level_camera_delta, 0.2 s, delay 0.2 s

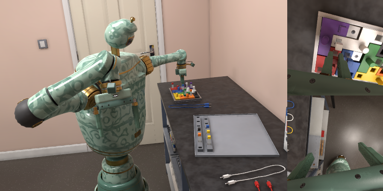R -113 402 849, 11 95 -29, -93 -1 -37, 110. L 221 645 2022, 0 100 0, 5 0 -100, 12. Base. Camera 702, -3 33 94, 100 9 0

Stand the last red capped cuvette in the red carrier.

R500500500 L500500500500500500515 B500500500
